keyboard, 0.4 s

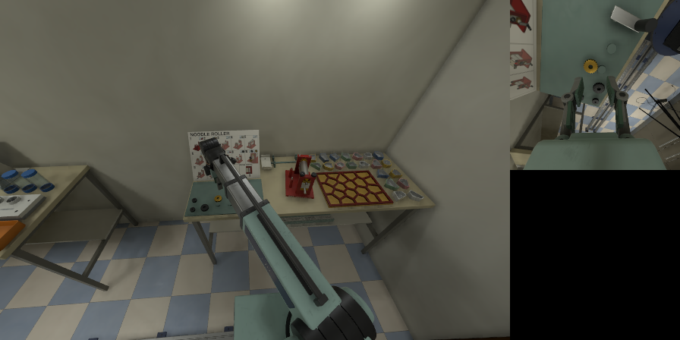R -186 652 578, 1 100 0, 46 0 -89, 40. Base. Camera 791, 0 69 72, 100 0 0

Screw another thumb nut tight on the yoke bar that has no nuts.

> a75 f23 s6 q16
